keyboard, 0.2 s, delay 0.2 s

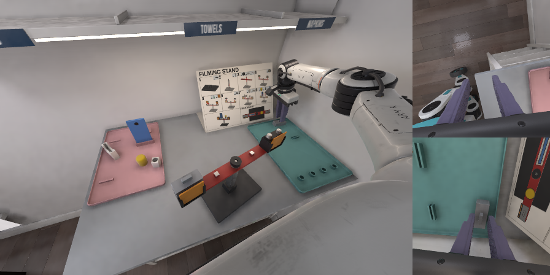R 399 447 599, 27 96 5, -22 0 98, 26. L -405 304 -16, 0 100 0, -25 0 97, 45. Base. Head -25 45. Camera 1360, 0 71 71, 100 0 0

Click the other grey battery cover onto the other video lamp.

R> d2 f4
